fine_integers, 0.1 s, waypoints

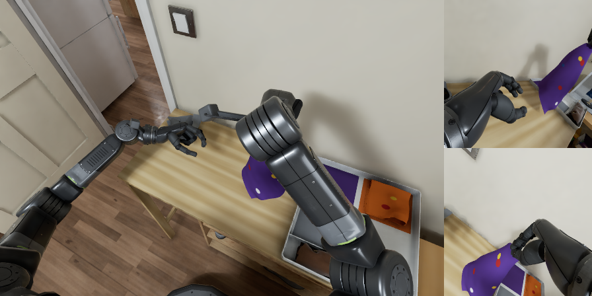R 546 -28 1191, 26 4 -96, 95 16 26, 0, tips 16 38 124, 23 47 125, 6 50 125, -10 43 56, -22 42 51. L 531 187 987, -11 -90 -42, -97 19 -14, 29, tips 15 -25 124, 24 -69 125, 6 -68 125, -10 -40 66, -21 -39 60. Base. Camera 182 -123 1613, 50 31 -81, 47 -88 -5
54628,-2757,119119,19118,22473,2985,0,1570,3846,12403,2320,4711,12468,634,5003,12533,-1008,4264,5574,-2185,4184,5096,53121,18658,98694,12971,-17217,9882,2884,1492,-2498,12434,2354,-6921,12544,648,-6842,12542,-987,-3997,6649,-2090,-3864,6004,0,0,0

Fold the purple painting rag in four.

54630,-2752,119124,19158,22533,2902,0,1598,4794,12121,2194,4493,12423,615,4530,12305,-1023,4289,5539,-2109,4067,5248,53147,18685,98633,12973,-17215,9879,2905,1506,-2485,12434,2355,-6871,12548,647,-6879,12548,-991,-4002,6674,-2062,-3856,6009,-27,4,4
